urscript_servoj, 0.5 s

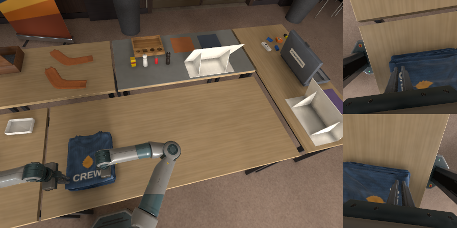R joints 85 39 -73 132 -84 95 3, 441 -117 119, 0 14 -99, -100 0 0, 12. L joints 81 36 -68 131 -85 100 5, 442 110 120, 0 -14 -99, 100 1 0, 12. Torso joints 583. Base. Camera 137 -351 1253, 47 -18 -86, -23 -97 7
servoj([1.4814, 0.6728, -1.2686, 2.3017, -1.4703, 1.6575, 0.0581]) # right
rq_move(232) # right
servoj([1.4097, 0.6303, -1.1793, 2.2900, -1.4854, 1.7393, 0.0844]) # left
rq_move(232) # left
set_torso([0.583])
set_base([0.000, 0.000, 0.0000])

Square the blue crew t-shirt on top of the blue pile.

servoj([1.4649, 0.6752, -1.2766, 2.3021, -1.4882, 1.6513, 0.0522]) # right
servoj([1.3952, 0.6297, -1.1876, 2.2905, -1.5026, 1.7334, 0.0810]) # left
